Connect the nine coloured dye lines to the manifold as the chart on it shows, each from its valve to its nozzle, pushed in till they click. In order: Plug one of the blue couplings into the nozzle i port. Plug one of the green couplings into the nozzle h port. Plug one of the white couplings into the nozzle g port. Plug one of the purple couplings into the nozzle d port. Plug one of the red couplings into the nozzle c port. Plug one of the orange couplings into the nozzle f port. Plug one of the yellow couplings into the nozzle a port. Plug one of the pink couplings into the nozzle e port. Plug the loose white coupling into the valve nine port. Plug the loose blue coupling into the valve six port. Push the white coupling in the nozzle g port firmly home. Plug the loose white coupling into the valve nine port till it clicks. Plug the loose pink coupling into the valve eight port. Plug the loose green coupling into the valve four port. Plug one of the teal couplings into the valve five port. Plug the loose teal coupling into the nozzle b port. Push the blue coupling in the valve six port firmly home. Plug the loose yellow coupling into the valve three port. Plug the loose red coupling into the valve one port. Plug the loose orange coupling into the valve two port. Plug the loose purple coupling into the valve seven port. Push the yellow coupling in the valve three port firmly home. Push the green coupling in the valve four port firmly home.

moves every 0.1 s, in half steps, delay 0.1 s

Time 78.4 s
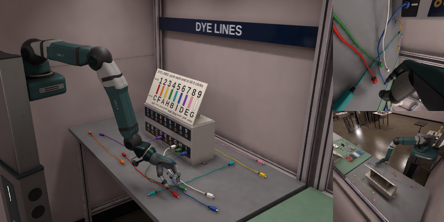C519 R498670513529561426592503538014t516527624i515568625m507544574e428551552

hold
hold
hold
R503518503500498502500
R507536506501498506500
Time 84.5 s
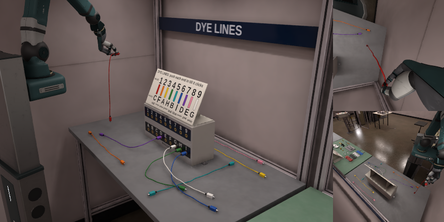C519 R418567697578556528437567540001t517536623i516559625m507545563e362467609

R494566523507486487500
R519586474509496488500
R533588440507502489500
R536588424505504489500
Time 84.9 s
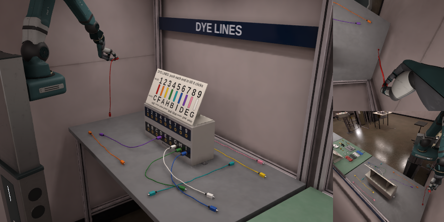C519 R417579704579548539439570537001t516536623i516559625m507545563e365471618

R539586423505506487500
R541586423505508487500
R543588422503510488500
R544586420501510488500
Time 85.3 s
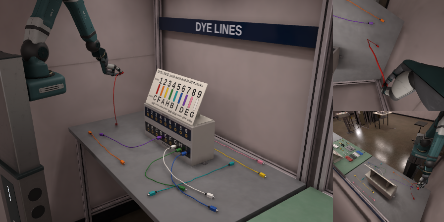C519 R425598688584539537447574542001t516536623i516559625m507545563e374476624

R544586420501510488500
R543586422498512489500
R543586422498514491500
R546586420497514493500
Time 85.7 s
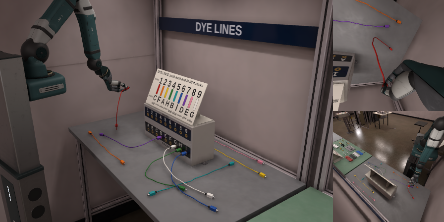C519 R434616671590532531457577546001t516536623i516559625m507545563e390488633

R546586420495516495500
R543586422495516495500i505472486
R543586422497518497500
R543586422497520497500
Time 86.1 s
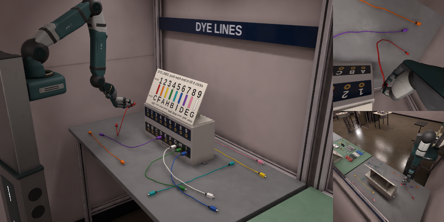C519 R444635654594528520466580548001t516536623i516559625m507545563e407507635

R545586422497518497500
R549586425496520499500
R551584430498520501500
R554572445498518500500
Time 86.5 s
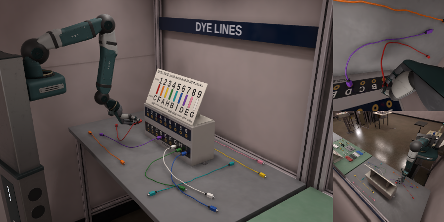C519 R454654637596527506474582551001t516536623i517559625m507545563e421526628

R554558463500514500500
R548540480500510502500
R537524492
R521512497500502500500
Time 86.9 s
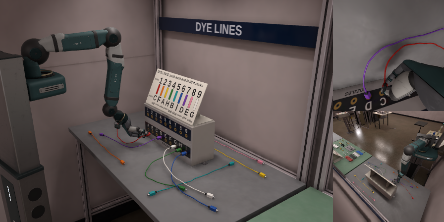C519 R465667628596527495480582553001t516536623i517559625m507545563e428539621

R509504498
hold
hold
hold
R503500503496496501500
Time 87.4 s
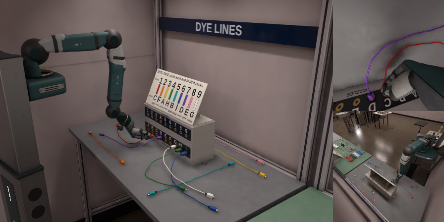C519 R468668627596527494480582553001t516536623i517559625m507545563e428540620

R507500504491492502500
R507498504489490502500
R507498504489490502500
R509498504
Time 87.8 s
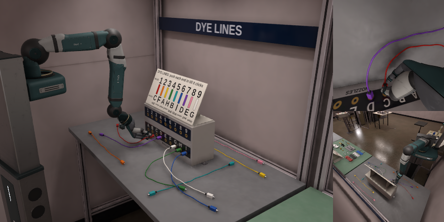C519 R469668628596527498477585548001t516536623i517559625m507545563e428539620

R509498504
R511500507
R511498507
R511498507
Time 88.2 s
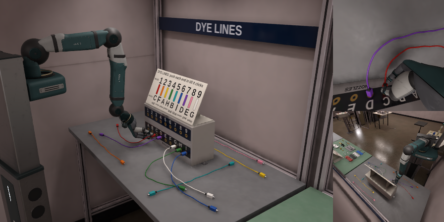C519 R471668629596528499476586545001t516536623i517559625m507545563e428539620

R513498507
R513498507
hold
hold
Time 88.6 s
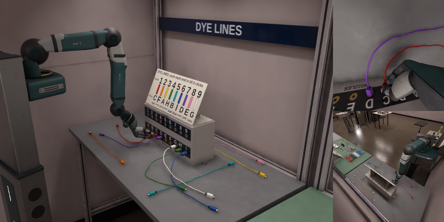C519 R472668630596528499475586545001t516536623i517559625m507545563e428539620

R513498507t502527488i505469484
R517496508t502529487i506467482
R519496508t502530486i506467481
R522496509
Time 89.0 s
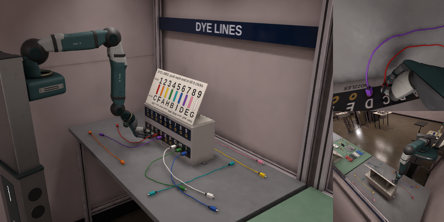C519 R472668630596528499475586545000t517536623i517559625m507545563e428538620

R524496512500498498500
R524496512t503532484i506469483
R519496508500500498500
hold
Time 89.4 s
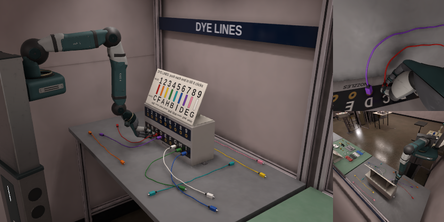C519 R473668631596529500474586544000t517536624i516558625m507545563e428538621

hold
R513498505t501524490i504475489
R508498502t500508497i501491497
R504498499t500499500i500501500
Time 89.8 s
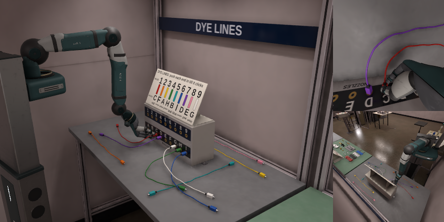C519 R473668631596529500474586544000t518537623i516559625m507545563e428538621

R502500499t500497500i499503500
R500500498t500497500
R495500497
R475496492
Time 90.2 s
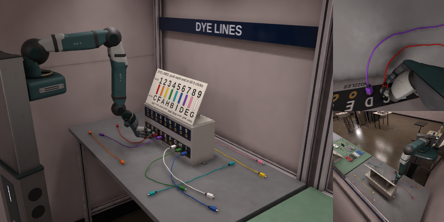C519 R473668631596528500475586544005t517534623i516563625m507545563e428538620

R454490485502500500500t500499500
R439470473508510500500t500498500
R433450462518520500500t499494501i500503500m500501503
R443442454531534499500m500499507
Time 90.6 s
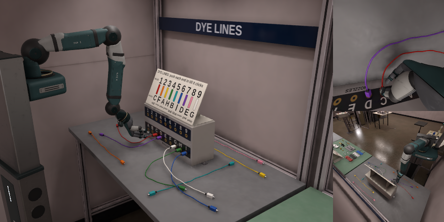C519 R464665627596528498476585548006t517533623i516563625m507545563e428535621

R457440447541546499500t499495501i500503500m500497506
R466442443545550500500t499498500m499499506
R469448439545552500500t499499500m499501503
R468462437546552498500i499501500m500501503
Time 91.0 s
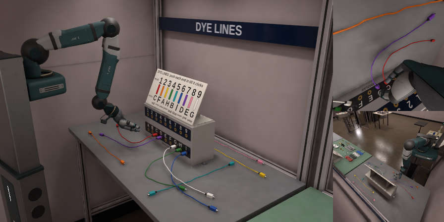C519 R453652616592533477495567574013t516527624i516566625m507543570e427527616

R467478433546552496500m500500502
R465498430546550496500m500500502
R467514433546550495500m500500502
R468528435547550493500
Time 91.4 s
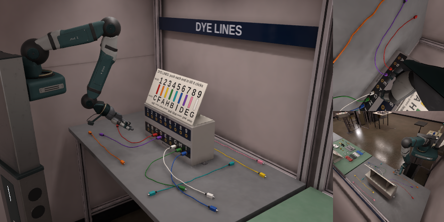C519 R445647601579544457527538588014t516527624i515567625m506544573e431528606

R470542437545548492500
R470558437541546491500
R470568437537542492500
R478570456522528493500
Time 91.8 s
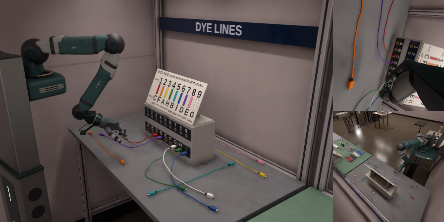C519 R438657587564557448560506580014t516527624i515567625m506544574e435546593

R489564475507512497500
R496538491500504500500
R499512498
hold
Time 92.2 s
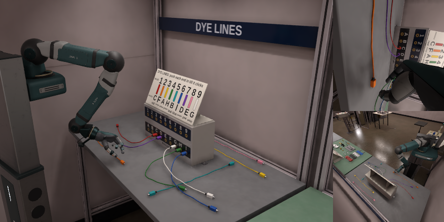C519 R434670580558560445570497571014t516527624i515567625m506544574e435562586

hold
hold
R508518502
R512536503
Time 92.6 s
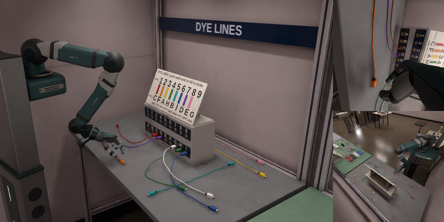C519 R435670580558560445570497571014t516527624i515567625m507544574e435562586

R510540502
R508534502t499504500i500496500
R504524501
R500516502t500504500i501495500
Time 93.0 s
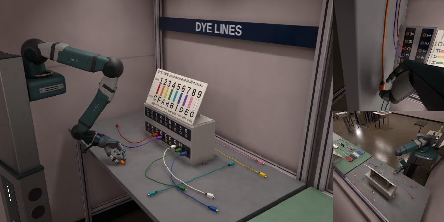C519 R437678581558560445570497571011t515528624i515566625m507544574e433568586

R500508502t500504500i500495500
Ri500496500
Rt500504500i500495500
R500500500500500500500t501504500i501495500
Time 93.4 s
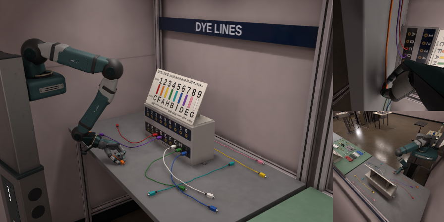C519 R437680581558560446570497571005t515532624i515561625m506544574e433569587

Rt501503499i501496499
Rt502511497i502489496m500500497
Rt502519493i503482492
Rt503522491i504480491m500500497
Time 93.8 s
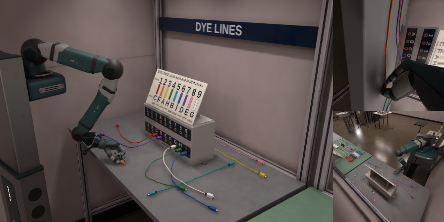C519 R437680581558560446570497571002t515533624i516558625m507544573e433569587

Rt503523491i504479491m500500497
Rm500500497
Rt505521492m500500497
Rm500500497
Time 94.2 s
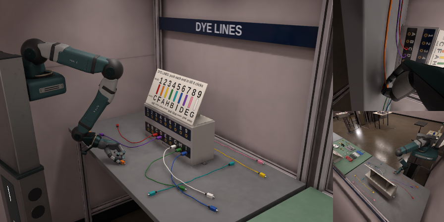C519 R437680581558560446570497571001t513535624i516557625m507544569e433569587

R500500500
R500490500t506522491i504480491m500500497
R502468500
R509446504494494501500m500500497
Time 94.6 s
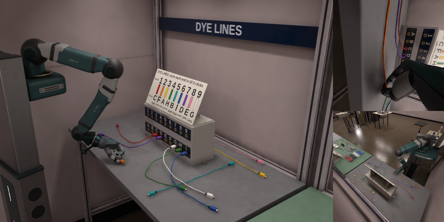C519 R437678581558560446570497571001t514535624i516557625m507544566e433569587

R522428511481484504500
R531424518468476505500t504524491i504478491m500501498
R533436518457468506500t505526489i505476489
R533450518451464507500t505528487i505474487
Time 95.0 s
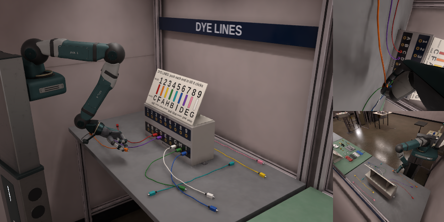C519 R442663584564552444559512580001t515535624i516557625m507545563e435553590

R535456518449462506500t505528488
R539460519450462505500
R541468520452462505500
R544478521452462505500
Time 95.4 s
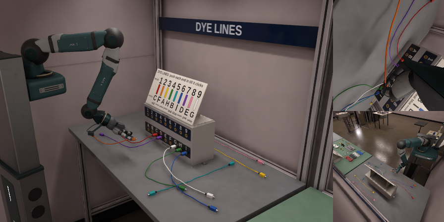C519 R451653588578534448534546582001t515535624i516557625m507545563e434537595

R550490522450460505500
R552506525450460505500
R550522524452460503500
R546534521452460503500
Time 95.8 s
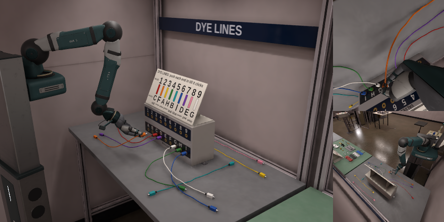C519 R462651594591520465509575565001t515535624i516557625m507545563e433530598

R543540518452460503500
R547546517454460504500
R558550516454460504500
R563548513464468504500
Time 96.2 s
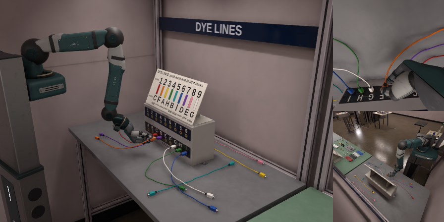C519 R473661598599513488492594534001t515535624i516557625m507545563e434537600

R558538507481484504500
R546526505
R532514503
R518506500500500500500
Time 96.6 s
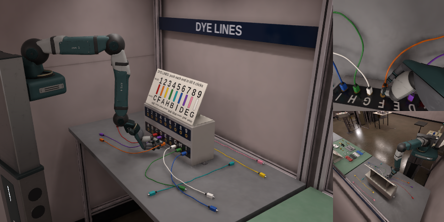C519 R485668600599513498488597520001t515535624i516557625m507545563e434544599

R506502499
hold
hold
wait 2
R507496504500500510500
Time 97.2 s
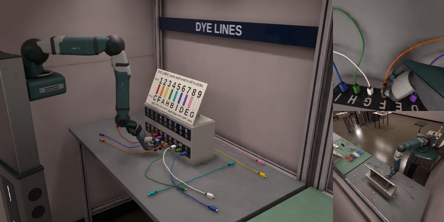C519 R486669600599513498488597520001t515535624i516557625m507545563e435545599

R513494507500500518500
R512496509499500512500
R511498507
R509500506500498502500
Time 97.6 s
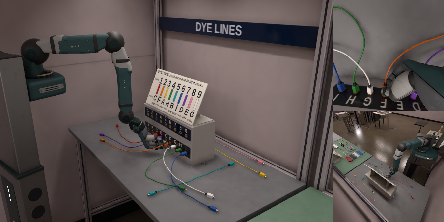C519 R488668602598521498480596519001t515535624i516557625m507545563e434541600

R510500509
R511498507
R513498507
hold
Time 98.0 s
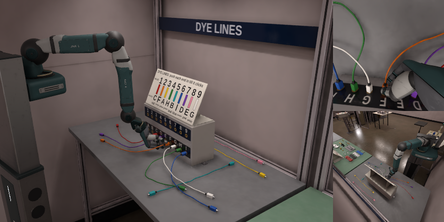C519 R490669603597522498479596519001t515535624i516557625m507545563e434541600

R511498505
hold
hold
R513498505
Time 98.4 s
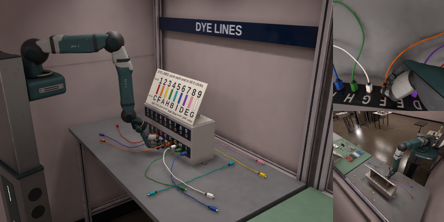C519 R490669603597522498478596519001t516535624i516557625m507545563e434541600

R517498506t505533484i506471484
R519496507i506470484
R520496509500498498500t504534483
R522496509
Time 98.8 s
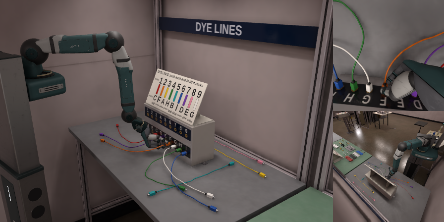C519 R491669603597523498478596519001t517535624i516557625m507545563e434541600

R522498509
Rt502532484i507468483
hold
hold
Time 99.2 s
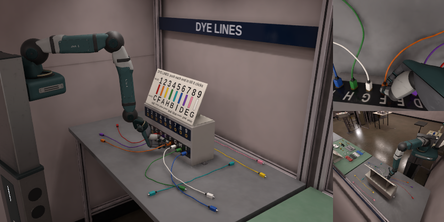C519 R492669604597523499478596519001t518536623i516557625m507545563e434541601

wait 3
R512496503t500517494i503483493
R508496500500500498500t501500500i500499500
R506498499t500498500i500502500
R502498499t500496500i500503500
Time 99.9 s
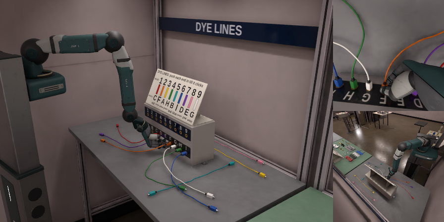C519 R492668604597523499478596519002t518535624i516559625m507545563e434541601

Rt500496500i500502499
R495500495
R478498491500502500500
R458492488
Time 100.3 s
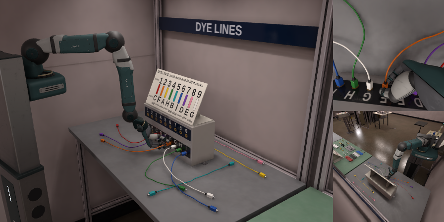C519 R492668604598522499479596519008t518531624i516562625m507545563e434541601

R440472492500500500500
R431448496500498500500t499495500i500505500m500498503
R434424499t498495501m500499503
R447410498500498498500t497496501i499505501m500499507
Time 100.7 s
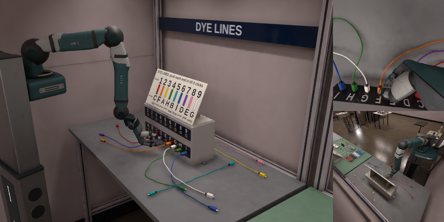C519 R479662602597522499478596519009t518530624i516563625m507545564e433534600

R460418497m500500506
R472438497m499501505
R486466499m499501503
Rm500500502
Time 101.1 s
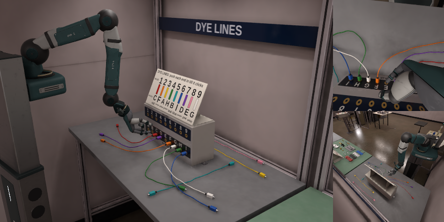C519 R470645601598522500479596519016t516526625i515568626m507544571e428517600

Rm500500502
Rm500500502
Rm500500502
hold
hold
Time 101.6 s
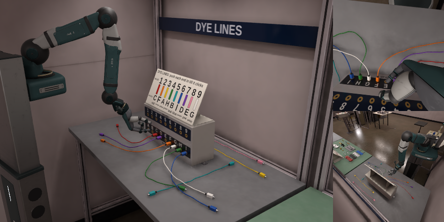C519 R469644601598521500479596519016t515526625i515569626m506544574e428516600

B497500497
B489500489
R498498500 B476500476
R497496495 B464501464
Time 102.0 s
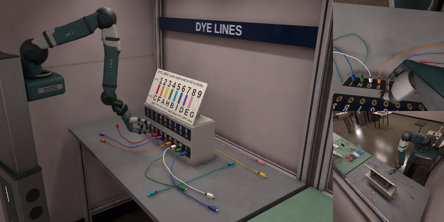C519 R468644597598522497479596519015t515526625i515568626m506544574e427516598

R495496493500500500500 B454502453
B447503446
B441503442
B437503439
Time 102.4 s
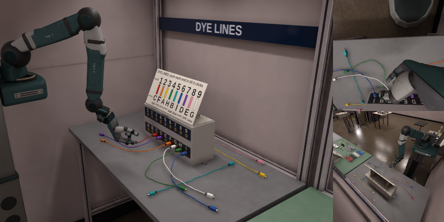C519 R454644562596522483482596522015t515526625i515568626m506544574e415515572

R498500500 B437504438
B439504439
B444503446
B451502454
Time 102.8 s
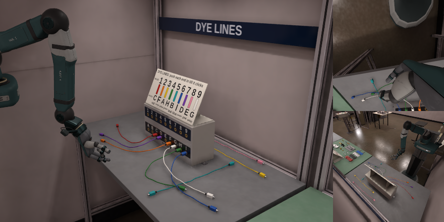C519 R429644522591522465487596525015t515526625i515568626m506544574e393516539

B460502462
B471501472
B483501485
R505500503 B495500494
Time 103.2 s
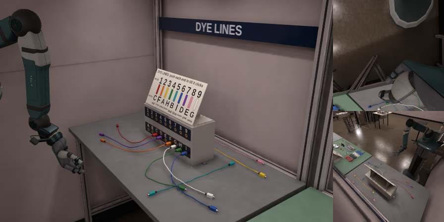C519 R412644502587522456490596527015t515526625i515568626m506544574e375516521

B502500492
R502502501 B504500482
B504500470
R497500497 B506500460
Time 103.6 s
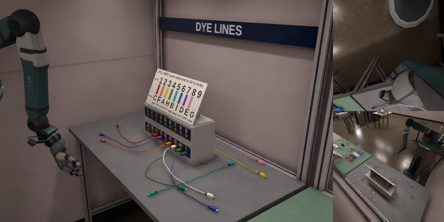C519 R411644498585522452491596527015t515526625i515568626m506544574e374515518

B507500451
B509500443
R502500499 B510500436
B511500431
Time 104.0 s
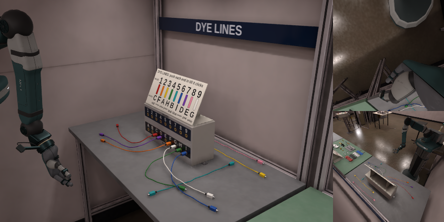C519 R406644479577522440495596528015t515526625i515568626m506544574e373516506

R499500498 B511500426
B511500423
B512499420
B512499420
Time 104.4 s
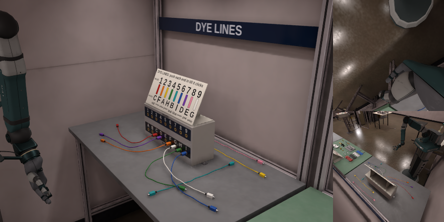C519 R395644455561522424501596528015t515526625i515568626m506544574e368516489

B512499422
B512500425
B511500429
B510500434
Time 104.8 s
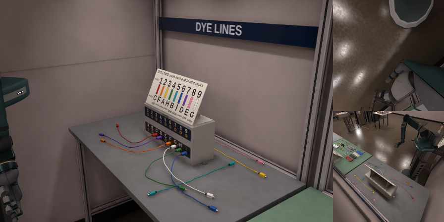C519 R378644433542522412508596527015t515526625i515568626m506544574e360516472

B509500441
B508500449
B506500459
B505500469
